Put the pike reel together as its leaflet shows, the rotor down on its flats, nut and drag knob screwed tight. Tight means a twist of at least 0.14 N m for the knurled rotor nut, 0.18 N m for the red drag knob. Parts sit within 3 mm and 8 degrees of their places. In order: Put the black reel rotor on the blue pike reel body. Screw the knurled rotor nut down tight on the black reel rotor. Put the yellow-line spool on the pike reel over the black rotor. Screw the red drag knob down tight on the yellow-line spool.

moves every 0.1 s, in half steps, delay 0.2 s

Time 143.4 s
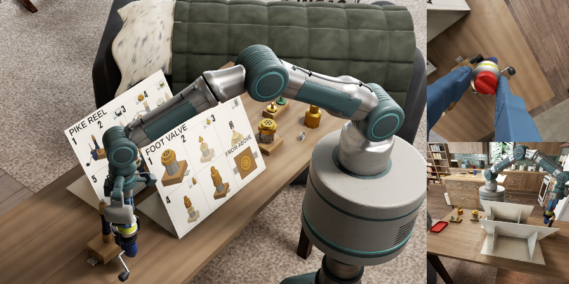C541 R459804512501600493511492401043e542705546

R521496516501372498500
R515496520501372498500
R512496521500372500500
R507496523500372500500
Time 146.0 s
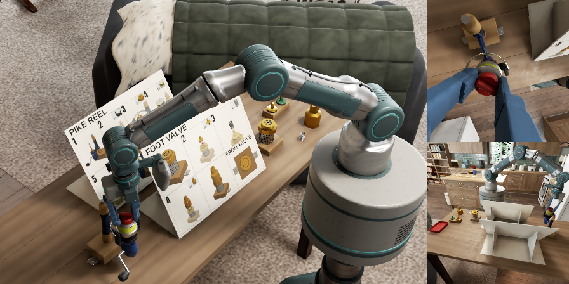C541 R462805518506600502597493524034e542704546

R494496483498630498500
R492496486497630499500
R487496490497630500500
R485494493497630500500
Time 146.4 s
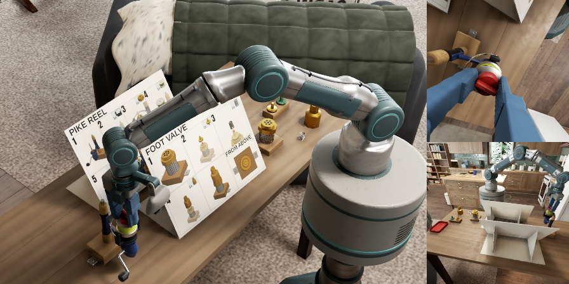C541 R462805514506600496579493439034e542705546

R484494496497628501500
R483494502498628501500
R482494508498630502500
R484494511498630502500
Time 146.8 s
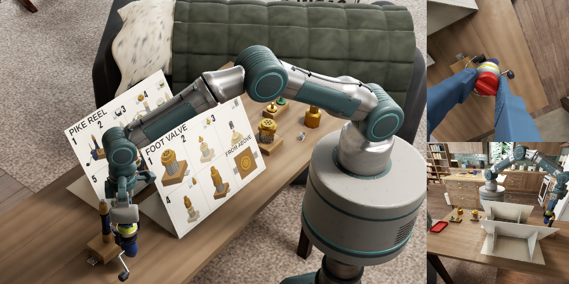C541 R458805512501600493502493400034e542705546

R487494515499630503500
R490496520500630503500
R494496523500630503500
R499496524501628503500
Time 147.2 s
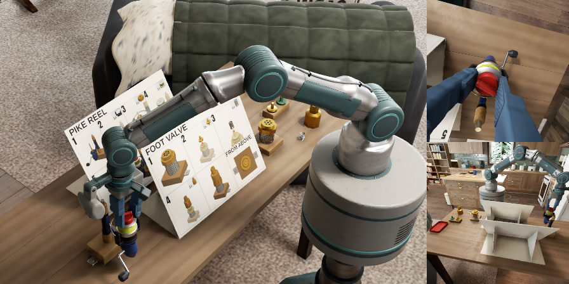C541 R455805513495600495424493436034e542705546

R504496524501628502500
R509494524502628502500
R513494522502620502514
R509494516503580501509
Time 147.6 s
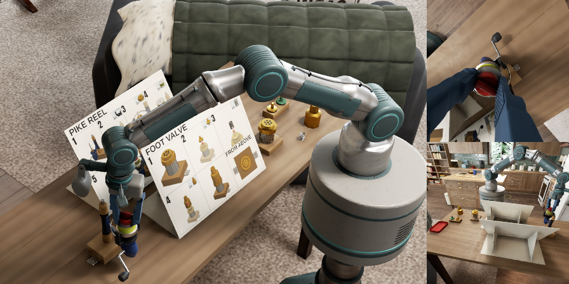C541 R453805517493600501402493520034e542705546

R503492510501526502500
R496492498501458501500
R493496487501406501500
R494498476501380502500
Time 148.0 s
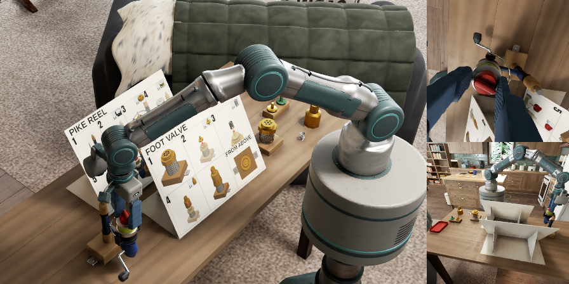C541 R454804520495600505428493569043e542705547

R499496476501376502500
R504496476500376500500
R509496478500376500500
R514498480500376500500
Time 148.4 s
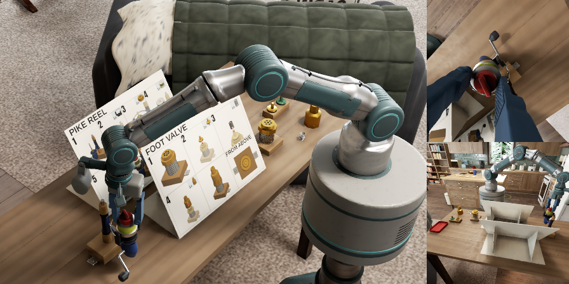C541 R453804517492600500400492503043e542705546

R518498484498376499500
R520498490498376499500
R522498494499376501500
R525498495498376501500
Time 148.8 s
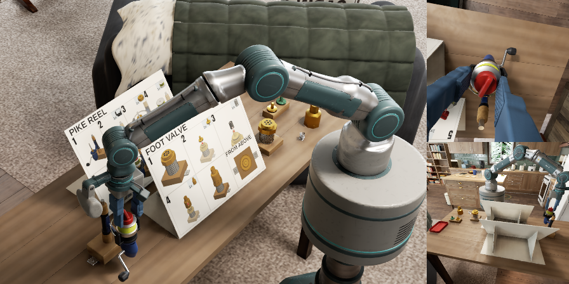C541 R455804513495600495434493425043e542705546

R527496498500376500500
R524496504500376500500
R523496507500376500500
R520496514501376498500
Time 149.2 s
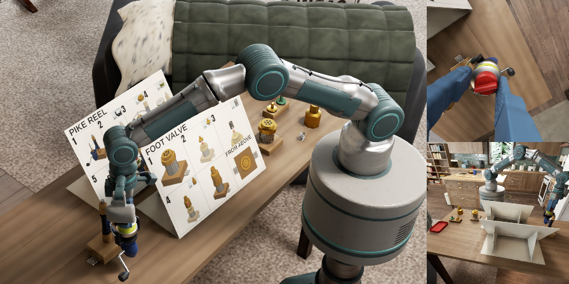C541 R459804512501600492514492401043e542704546

R520498518501376498500
R514498520500376500500
R511498521500378500500
R505496521501378502500
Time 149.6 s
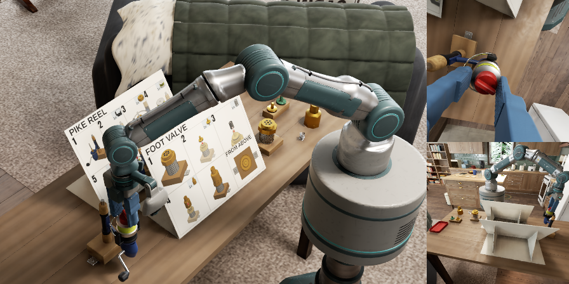C541 R463804514507600496585492448043e542705546

R501496522502376502500
R496496520502376500500
R492496518502376501500
R488498516500376500500
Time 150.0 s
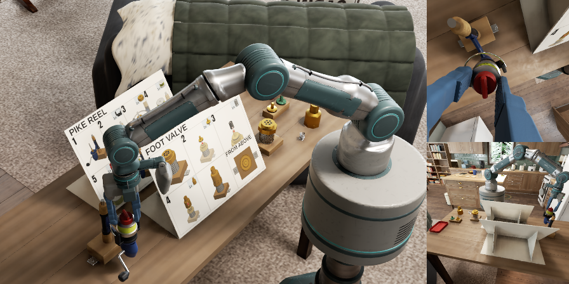C541 R463804518507600502595493531043e542704547

R486498512500384500483
R489498505501424502500
R495498498
hold
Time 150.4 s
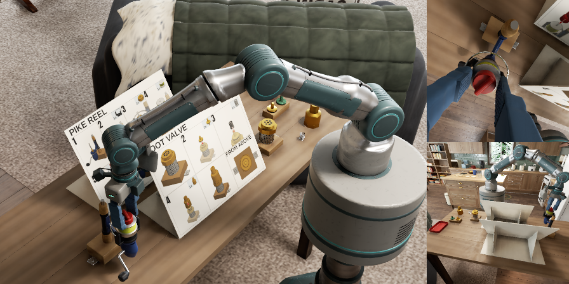C541 R460804522504600507539493592043e542705547

hold
hold
hold
R510496499500548500500
R517496495500596500500
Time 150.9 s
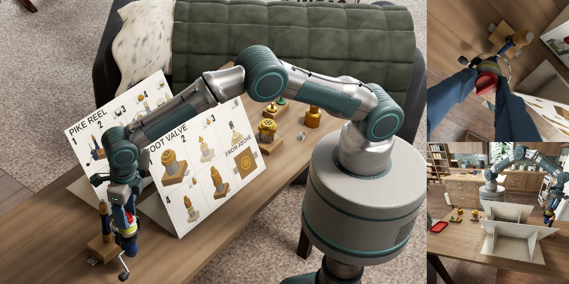C541 R459805521502600507526493596035e542705546

R520496490500622500500
R517496486500624500500
R513496484499626499500
R511496483498626499500
